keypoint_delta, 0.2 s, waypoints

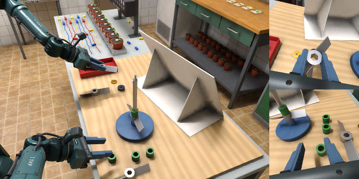R -94 574 408, 77 50 40, 46 0 -89, 44. L -141 503 777, 78 57 25, 31 0 -95, 29. Camera 656, 0 63 77, 100 0 0

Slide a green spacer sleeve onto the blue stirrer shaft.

R503532499509500491502500487 L525478485491500527509500473
